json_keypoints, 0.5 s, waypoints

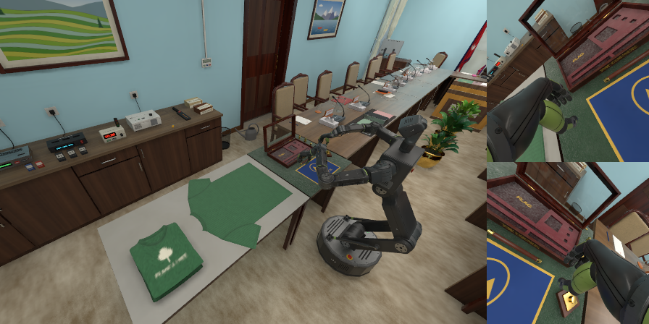R 588 -129 151, 0 0 -100, 100 0 0, 34, tips 15 22 124, 21 71 126, 4 72 125, -12 72 122, -27 74 109. L 549 207 140, -1 0 -100, -100 0 1, 34, tips 15 -22 124, 21 -71 126, 4 -72 125, -12 -72 122, -27 -74 109. Base. Camera -81 1468 1147, 58 -53 -62, -66 -75 4
{"right": {"points": [587.9, -129.1, 270.8, 560.5, -129.3, 150.9, 614.5, -129.2, 150.7], "thumb": [15.1, 22.4, 124.1], "index": [20.9, 71.2, 125.7], "middle": [4.1, 71.6, 125.3], "ring": [-12.4, 72.1, 121.8], "little": [-27.5, 73.9, 109.2]}, "left": {"points": [549.7, 207.6, 260.1, 521.9, 207.3, 140.3, 575.9, 207.3, 139.9], "thumb": [15.0, -22.4, 123.9], "index": [20.9, -71.2, 125.7], "middle": [4.1, -71.6, 125.3], "ring": [-12.4, -72.3, 121.7], "little": [-27.4, -73.9, 109.2]}, "base": [0.0, 0.0, 0.000]}

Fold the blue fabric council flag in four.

{"right": {"points": [586.5, -145.8, 176.9, 558.8, -146.0, 56.9, 613.4, -145.9, 56.8], "index": [20.9, 71.4, 125.7], "middle": [4.1, 71.9, 125.4], "ring": [-12.5, 72.0, 121.8], "little": [-27.4, 73.8, 109.2]}, "left": {"points": [583.0, 171.3, 176.9, 555.6, 171.2, 56.9, 610.0, 171.2, 56.9], "thumb": [14.7, -22.3, 124.1], "index": [20.9, -71.4, 125.7], "middle": [4.1, -71.9, 125.4], "little": [-27.4, -73.8, 109.2]}}
